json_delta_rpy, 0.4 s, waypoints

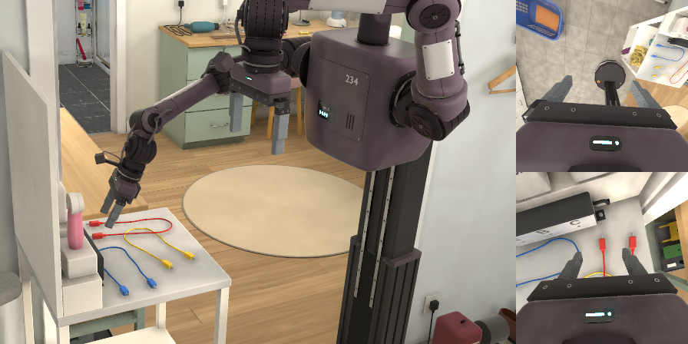R 481 -470 65, 40 -13 -91, -32 -95 0, 75. L 519 178 528, 0 0 -100, 0 -100 0, 110. Base. Camera 1255 1079 968, -58 -71 -40, -79 61 7

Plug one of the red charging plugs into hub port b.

{"right": {"position": {"x": 21.1, "y": -7.1, "z": -48.9}, "rotation": {"roll": 0.1, "pitch": 0.1, "yaw": 0.5}, "grip": 0.24}, "left": {"position": {"x": 0.0, "y": 0.2, "z": 0.0}, "rotation": {"roll": -0.1, "pitch": -0.1, "yaw": 0.0}}, "base": {"forward": -0.1, "left": 0.0, "turn_left": 0.0}}
